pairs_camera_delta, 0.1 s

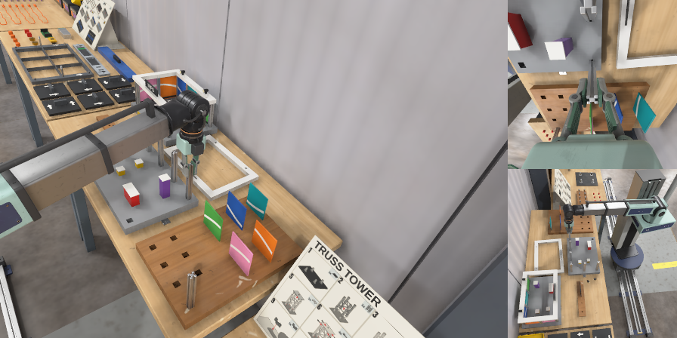R -201 5 1058, -15 78 61, 78 -29 56, 15. Base. Camera 805, 15 -78 -61

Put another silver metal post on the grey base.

position x=-2 y=+12 z=+10 rotation rx=+0.0 ry=+0.1 rz=-0.1 grip=-7 | base forward=+0 left=+0 turn_left=+0.0
